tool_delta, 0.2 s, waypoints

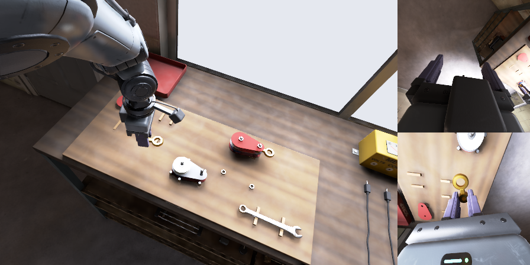R -101 514 334, -3 100 -1, -7 -1 -100, 21. L -654 283 581, 0 100 0, 100 0 5, 94. Camera 632, 7 82 57, 100 -9 0

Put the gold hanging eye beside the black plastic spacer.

R528509498500501509492 L500500500
